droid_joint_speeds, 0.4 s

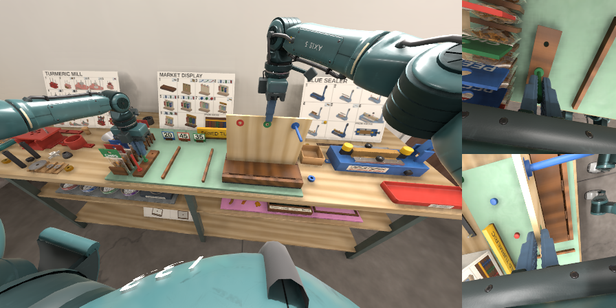R joints 109 -7 -107 36 -63 95 -57, 576 11 246, -1 0 -100, -99 -14 1, 8. L joints 105 67 -119 79 99 -77 17, 476 483 80, 0 0 -100, 14 -99 0, 7. Torso joints 353. Base. Head 14 42. Camera 110 20 487, 72 18 -67, 24 -97 0

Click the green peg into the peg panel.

[0.00, 0.00, 0.00, 0.00, 0.00, 0.00, 0.00, 1.00, 0.38, 0.13, 0.01, 0.49, -0.18, -0.04, 0.38, 1.00, 0.001, 0.000, 0.000, 0.000, 0.00, 0.00]
